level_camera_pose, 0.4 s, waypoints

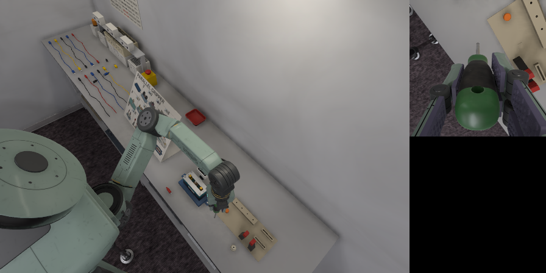R 72 851 308, 0 100 1, 99 0 14, 30. Base. Camera 1094, 2 81 59, 100 -3 0
R518713327500600501599500514030 B500500500

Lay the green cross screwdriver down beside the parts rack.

R530720305500600500599500483000
